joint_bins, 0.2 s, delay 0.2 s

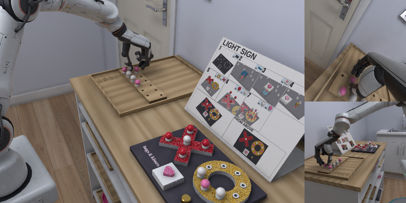R joints -26 28 87 -46 45 46, 725 255 52, 0 0 -100, 99 -17 0, 31, tips 21 40 177, 34 92 178, 9 93 178, -14 57 93, -30 55 85. Torso joints 386. Base. Camera 51 -742 639, 51 67 -54, 79 -61 0

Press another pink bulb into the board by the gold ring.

128 128 129 128 127 128 58 128 128 128 128 128 128 128 128 128 128 128 128 128 128 128 128 128 128 128
